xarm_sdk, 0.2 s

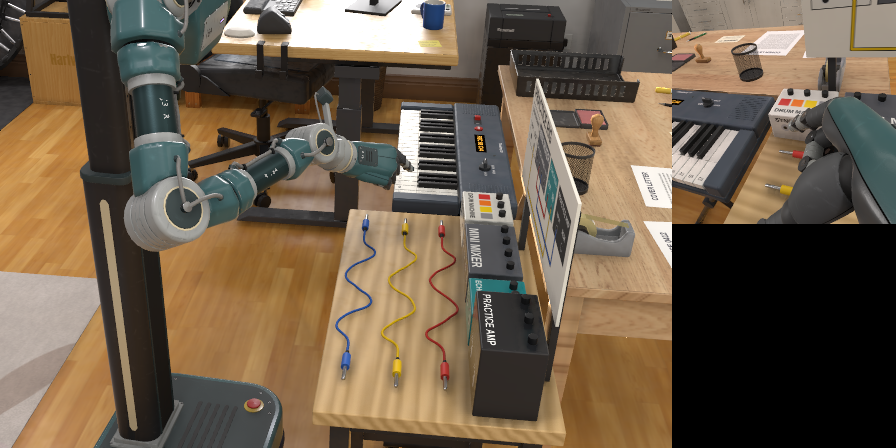R 403 79 153, 1 73 -68, 99 8 11, 72, tips 15 -12 123, 16 105 124, 6 43 74, -10 40 66, -22 39 60. Base. Camera 553 -1352 832, -14 86 -49, 98 17 2
arm.set_servo_cartesian([403.5, 78.9, 152.9, 171.1, -46.6, 101.3])
arm.set_gripper_position(635)
arm.move_thumb(15.1, -12.3, 123.0)
arm.move_index(15.6, 105.5, 123.8)
arm.move_middle(5.9, 43.5, 74.1)
arm.move_ring(-10.2, 40.1, 66.5)
arm.move_little(-21.6, 39.0, 59.7)
base.move(0.0, 0.0, 0.0)

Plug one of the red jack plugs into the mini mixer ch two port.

arm.set_servo_cartesian([431.0, 62.7, 158.3, 170.1, -44.8, 96.5])
arm.set_gripper_position(634)
arm.move_thumb(14.9, -11.9, 123.1)
arm.move_index(15.7, 105.6, 124.2)
arm.move_middle(5.9, 43.5, 74.0)
arm.move_ring(-10.2, 40.2, 66.2)
arm.move_little(-20.8, 39.5, 59.3)
base.move(-0.1, -0.1, 0.0)
